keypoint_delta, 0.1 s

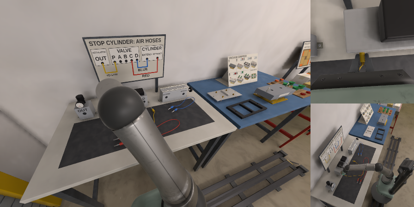R -272 490 558, -13 91 40, 95 0 32, 14. Base. Head -18 39. Camera 1398, 0 63 78, 100 0 0

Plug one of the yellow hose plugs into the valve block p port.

R501500499513500504487500496 B500500500 E501500
